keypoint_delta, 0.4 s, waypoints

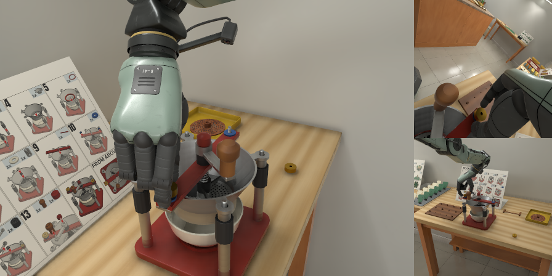R -58 293 389, 0 100 0, -9 0 -100, 19, tips 20 30 148, 20 83 150, 8 52 89, -13 48 80. Base. Camera 482, -1 50 87, 100 2 0

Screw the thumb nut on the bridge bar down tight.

R499500499500500494501500507t500504500i500495500m500500500r500500500 B500500500
